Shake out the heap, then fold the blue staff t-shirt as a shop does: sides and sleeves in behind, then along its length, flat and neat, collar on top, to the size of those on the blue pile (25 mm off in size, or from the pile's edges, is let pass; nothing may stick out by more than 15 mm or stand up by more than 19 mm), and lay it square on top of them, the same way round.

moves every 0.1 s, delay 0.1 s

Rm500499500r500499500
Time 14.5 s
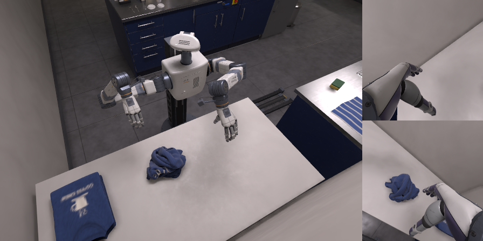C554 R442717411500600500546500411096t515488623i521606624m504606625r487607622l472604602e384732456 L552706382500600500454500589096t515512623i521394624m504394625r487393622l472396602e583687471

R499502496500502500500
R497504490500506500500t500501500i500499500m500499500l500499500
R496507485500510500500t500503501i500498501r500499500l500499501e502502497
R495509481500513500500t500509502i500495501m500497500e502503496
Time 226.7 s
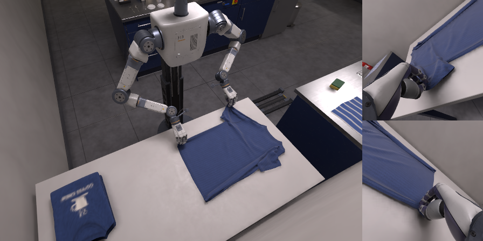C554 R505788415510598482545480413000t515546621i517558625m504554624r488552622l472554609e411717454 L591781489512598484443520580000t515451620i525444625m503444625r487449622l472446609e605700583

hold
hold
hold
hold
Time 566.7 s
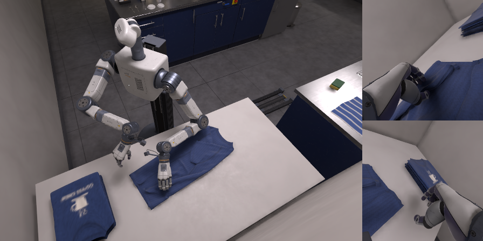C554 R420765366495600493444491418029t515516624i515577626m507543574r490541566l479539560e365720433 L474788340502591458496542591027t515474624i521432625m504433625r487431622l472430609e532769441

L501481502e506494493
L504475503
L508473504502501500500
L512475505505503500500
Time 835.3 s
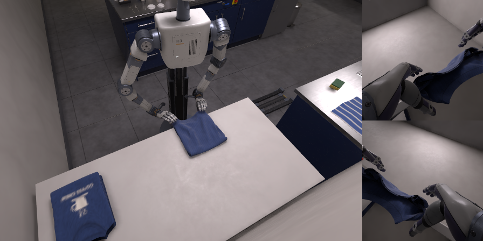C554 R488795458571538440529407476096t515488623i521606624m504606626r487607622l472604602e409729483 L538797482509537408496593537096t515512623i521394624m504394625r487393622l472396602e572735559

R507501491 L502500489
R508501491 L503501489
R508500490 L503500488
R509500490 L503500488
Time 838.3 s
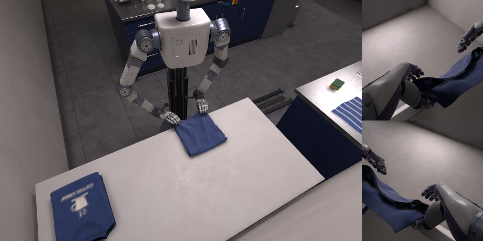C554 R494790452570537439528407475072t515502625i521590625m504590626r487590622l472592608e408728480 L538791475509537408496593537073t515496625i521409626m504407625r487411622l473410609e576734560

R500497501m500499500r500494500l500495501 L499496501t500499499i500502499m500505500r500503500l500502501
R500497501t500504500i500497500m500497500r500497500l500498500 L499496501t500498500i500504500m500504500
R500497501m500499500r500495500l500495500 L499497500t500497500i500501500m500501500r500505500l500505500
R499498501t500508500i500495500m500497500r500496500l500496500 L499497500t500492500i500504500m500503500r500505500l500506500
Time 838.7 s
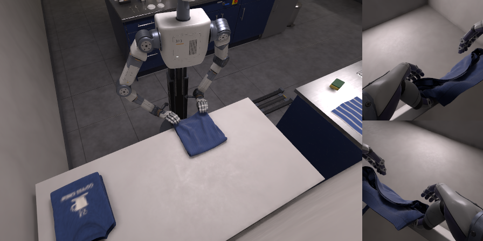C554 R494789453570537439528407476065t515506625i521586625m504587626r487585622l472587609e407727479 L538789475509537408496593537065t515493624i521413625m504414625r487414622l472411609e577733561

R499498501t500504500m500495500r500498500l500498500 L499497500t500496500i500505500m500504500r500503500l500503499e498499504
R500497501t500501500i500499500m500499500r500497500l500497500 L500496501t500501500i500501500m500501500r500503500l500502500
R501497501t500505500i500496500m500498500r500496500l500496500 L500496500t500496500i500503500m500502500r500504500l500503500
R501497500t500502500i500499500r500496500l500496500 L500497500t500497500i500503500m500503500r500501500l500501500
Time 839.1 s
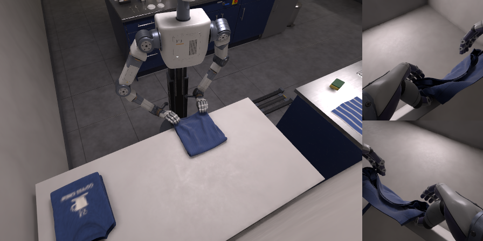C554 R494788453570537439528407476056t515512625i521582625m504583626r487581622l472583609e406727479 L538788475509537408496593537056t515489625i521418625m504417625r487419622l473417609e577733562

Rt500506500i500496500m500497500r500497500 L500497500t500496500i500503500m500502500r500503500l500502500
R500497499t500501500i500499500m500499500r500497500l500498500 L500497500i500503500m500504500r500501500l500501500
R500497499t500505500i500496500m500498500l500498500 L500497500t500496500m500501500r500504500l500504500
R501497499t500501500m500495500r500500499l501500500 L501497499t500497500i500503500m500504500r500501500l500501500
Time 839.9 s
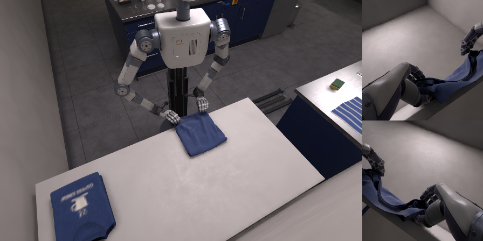C554 R495785453570537439528407476043t515519624i521576625m504578626r488575622l473577609e405726479 L538786475509537408496593537044t515482625i521424625m504423625r487425622l472423609e578732563

hold
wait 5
R500501501t500503500i500499500m500499500r500494500l500494500 Lt500497500i500502500m500501500r500507500l500506500
R499501501t500507499i500496499m500497499 L500500501t501492499i500504500m500502500
R499501501500499500500t500502500i500499500m500499500r500495500l500495500 L500501502t500497500i500501500m500501500l500505500
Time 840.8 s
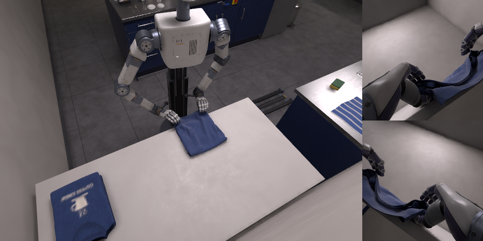C554 R495786453570537439528407476043t515518624i521576625m504576626r488575622l472577609e405726479 L538786475509537408496593537042t515482625i521425625m504424625r487425622l472423609e578732563

R499501501t500506499i500497499m500498499r500497500l500497500 Lt500494499i500504500m500503500r500503500l500503500
R499502500t500503500i500496500m500495500r500499500l500499500 L501501501t499500500i500501500m500501500l500503500
R499502500r500498500l500497500 L501501501t500494499i500504499m500502499r500502500
R499501500t500502501m500496501r500498500l500498500 L501502501t501489498i500506499m500503499r500502500l500502500
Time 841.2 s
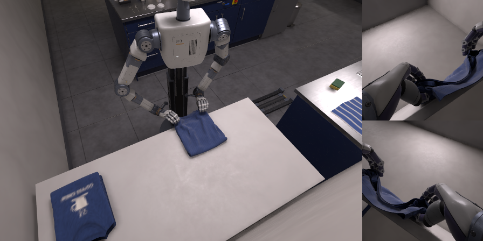C554 R494786453571537440528407476033t515524624i521572625m504573625r488570622l472572609e405726479 L538786476509537408496593537033t515476624i521429625m504427625r487431622l472429609e578732563

R499501501t500503500i500497500m500496500r500496500l500496500 L500502501t501487497i500507499m500504499
R499502501t500504500i500497500m500495500 Lt501490498i500506499m500504500r500502500l500502500
R499502501500500501500t500505500i500497501m500495500r500496500l500496500 L500501501t500493498i500505499m500504500r500503500l500503500
R500502500i500497500m500496500 L500502501i500504499m500503500r500503500l500503500
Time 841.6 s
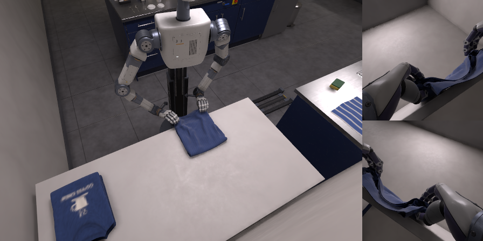C554 R494787454571537440528407476026t515527624i521568625m504567625r488566622l472568609e406726479 L538787476509537408496593537016t516464622i521436624m504431624r487433622l472431609e578732563

Rt500504500i500495500m500495500r500496500l500496500 Lt500496499i500503500m500503500r500503500l500503500
R500502500t500504500i500495500 L500502500i500503500l500503500
Rt499505500i500496500m500496500r500496500l500496500 Lt500496500i500503500m500502500r500502500
R500502500t500501500i500499500m500499500r500495500l500495500 L500502500t500495499i500504499m500503499r500503500l500502500
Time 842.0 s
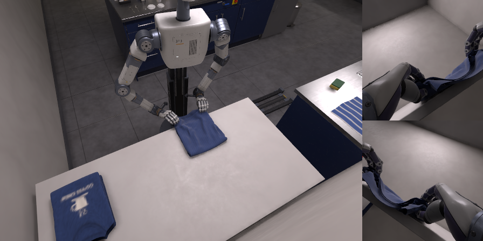C554 R494787454570538440529407476016t516531625i521563625m504561626r488562622l472563609e406726479 L538787476509537408496593537010t516461621i521439624m504435624r487437622l472435609e578732563

R500502499t500506498i500497499m500497499r500494500l500495500 L500502500i500504499l500502500
Rt501512496i500494498m500496498l500496500 L501502500t501494498i500505499m500503500r500503500l501503500
R500501499t501514495i500492498m500495498 L501502500
R501502499
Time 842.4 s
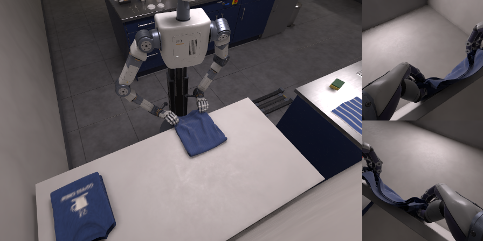C554 R493788453571538440529407476007t515537623i521559625m504558625r488555622l472558609e406727479 L538788476509537408496593537008t516461622i521440624m504437624r487439622l472438609e577732562

R501502499 L500502500m500502499r500502500l500501500
Lt500493498i499505499
Rr500499500
Rl501499500
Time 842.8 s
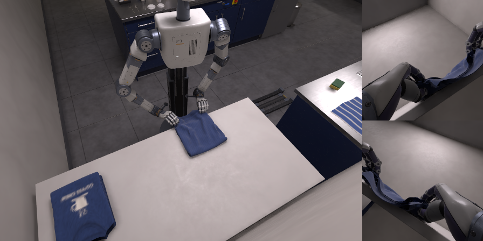C554 R494789453571538440529407476006t515538623i521558625m504558625r488555622l472557609e407727479 L538789476509537408496593537007t516461622i521440625m504438624r487441622l473440609e577733562

Li500506498m500502500r500502499l500501500
Lt501492498
hold
Rt501511497 Lm500502499l500501500
Li500506498m500503499r500502500
Rm500496499 Lt500492497i500507498
Ri500494498r500499500l500499500
Rt501512496 Lt500491497
R500498500i499493498m500495499 L500498500l500501500
R500492500i499493498e501492500 L500491499e499492500
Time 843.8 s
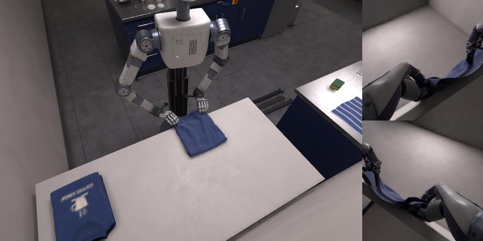C554 R494789453571538440529407476005t515538624i521559625m504558625r487554622l473555609e407727479 L538789476509537408496593537006t516461623i521440625m504439624r487443622l472442609e577733562

R500483500r500499500e501483500 L500483500e498483500
R500475500i500493498l500499500e500476500 L500476500e499476501
R500472500t501513496r500498500e497474499 L500472501e502475502
R500472500e497475499 L500472500e503475502
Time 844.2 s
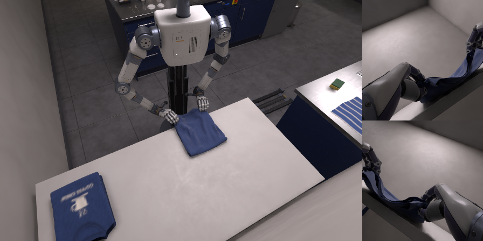C554 R494783453571538440529407476005t515537624i521558625m504557626r487553622l473555609e406721479 L538783476509537408496593537006t516461623i521440625m504439624r487443622l472442609e577727562

R500475500i500492498m501495498e499477500 L500475500e501477501
R500481500t501514495l500499500e503480501 L500481500e498479498
R500488500e506485501 L500488500e496484496
R500495500i499492497m500494498e504493501
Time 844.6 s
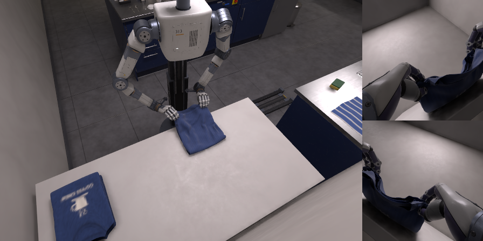C554 R494773453570538440529407476005t515537624i521558626m504557626r487552622l473554609e406711479 L538772476509538408496593537006t516460623i521440625m504439624r487443622l472442609e578717563

hold
Rr500499499 L500500500
hold
hold
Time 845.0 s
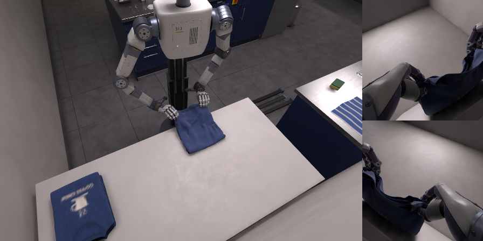C554 R494771453571538440529407476005t515537624i521558625m504556626r487552622l473553609e407710479 L538771476509537408496593537006t516460623i521440625m504439624r487443622l472442609e577715562

Rr500499500
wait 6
R500497499501500500500 L501497499501499501500
R501494498503501500500 L502494498502499502500
R501492496504501500500 L502492497502499503500
R502491497504501500500 L502491497503499503500
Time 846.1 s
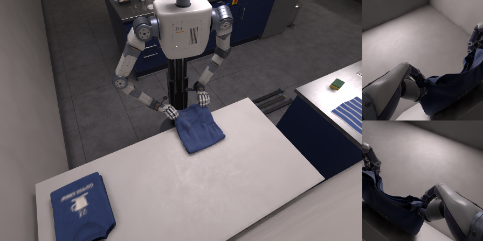C554 R494770452570539440529408474005t515537624i521558625m504556626r487551622l473553609e406709479 L539770476509539408495592538006t516461623i521440625m504439624r487443622l472443609e578714563

R501490495504501500500 L502490496503499504500
R502490495505501500500 L503489496503499504500
R502489494506501501500 L503489495503499504500
R502488494506501501500 L504488494504498504500
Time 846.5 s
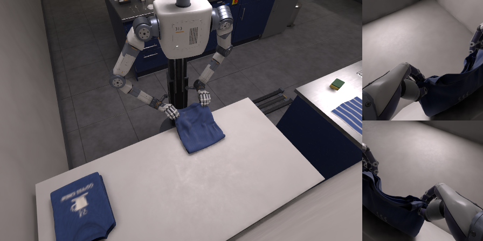C554 R494767451569543442529410468005t515537624i521558625m504556626r487551622l473553609e403706478 L540767474508543410490590542006t516461623i521440625m504439624r487443622l472443609e580713565

R502488493506502500500 L504488494504498504500
R503488493506502500500 L504487494504498504500
R503486493506502500500 L504486493504499505500
R503485492506501501500 L504485492504499505500
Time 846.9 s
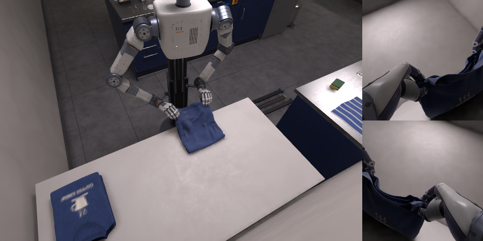C554 R496762448568548444529413460005t515537624i521557625m504556626r487551622l473553609e399703477 L541762472508548413483587547006t516461623i521440625m504439624r487443622l472443609e583710568

R504485491507501500500 L505485492504498505500
R504485491507502500500 L505485492504498505500
R504484491507502501500 L505484491505498505500
R504484490507502501500 L506484491505498505500e501494509
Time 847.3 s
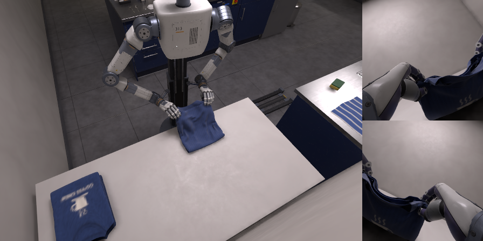C554 R497757445566554448528418451005t515537624i521557625m504556626r487551622l473553609e395699475 L543756469506554416476582551006t516461623i521440625m504439624r487443622l472443609e585708571

R505482488506501502500 L506483490505499504500e500494509
R505482488506501503500 L506482489505499503500
R506481487505501503500 L507481488505499502500
R506481487505501503500 L508481487506499502500
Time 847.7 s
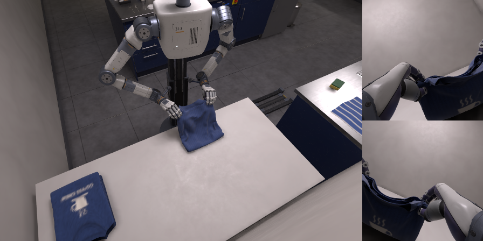C554 R499750441563560452530423443005t515537624i521557625m504556626r487551622l473553609e392695473 L545750465504560420470577557006t516461623i521440625m504439624r487443622l472443609e585705574

R507480486505501503500 L508480486506499502500
R507479485505501503500 L508479485506499502500
R507479484505500503500 L508479485505500502500
R508479483506500503500 L509479484505500502500
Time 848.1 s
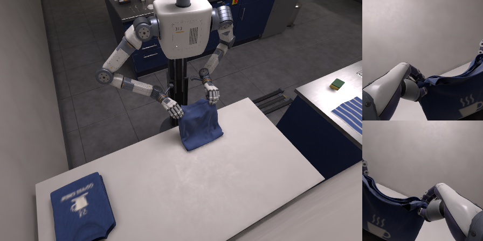C554 R502742435560567455532429438005t515537624i521557625m504556626r487551622l473553609e390692471 L549742459503567426467571563006t516461623i521441625m504440624r487443622l472443609e584704576

R508480483506501504500 L509480483506499503500
R508481483505501504500 L509481483506499503500
R508482483505501503500 L508481483506499502500
R508482482505500503500 L509482482506499502500r500502500
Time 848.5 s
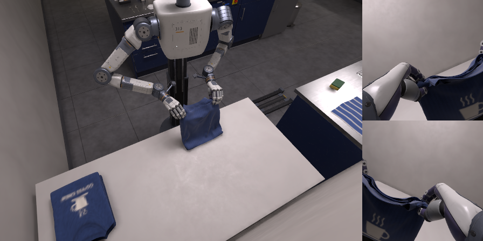C554 R505735429556573460535436432005t515537624i521557625m504556626r487551622l473553609e390690467 L552734453500573431464564568006t516461623i521441625m504440624r487443622l472443609e582705576

R509483482506500504500e505492479 L509484482506499502500
R509484481506501504500e507492476 L509484481506499502500
R509485480505501504500 L509485480507500502500m500503499
R509486480505501504500 L509485480507500502500
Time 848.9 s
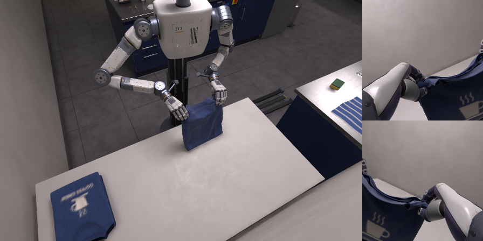C554 R508728421552578466538443427005t515537624i521557625m504556626r487551622l473553609e392687459 L556728446499578438461557572006t516461623i521441625m504440624r487444622l472443609e585709568

R509485480505501504500 L509486480506499502500
R509486481506501504500 L508486481506499502500i499507498
R508486481506500504500 L508486481506499502500
R508486481505500504500 L507485481506500502500
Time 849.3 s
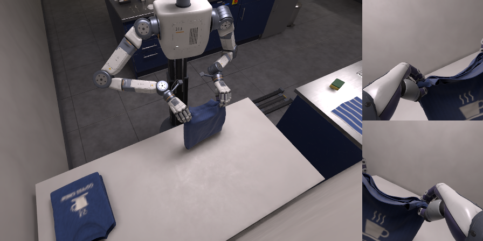C554 R512722414547583471540451423005t515537624i521557625m504556626r487551622l473553609e396685451 L559723438497583445459549577006t516461623i521441625m504440624r487444622l472443609e590714556

R507486482505501504500 L507485481506500502500i500507498e509505464
R507485483505501504500 L507486482506499501500l500501500e508504464
R507485484505501504500 L507486484506499501500e505503466
R506485484504500504500 L506485485506500501500t501489497
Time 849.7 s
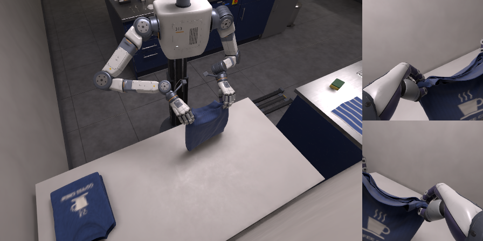C554 R515717407542588477542459419005t515537624i521557625m504556626r487551622l473553609e401680443 L562717431495588452458542580006t515462623i521441625m504440624r487444622l472443609e593716542

R505485485504500503500 L505485486505500501500t501489496
R504485486504501503500 L504485486505499501500
R504485486504501503500 L503485486505499501500i500507498m500503500
R503486487503500503500e508485486 L503485487505500501500
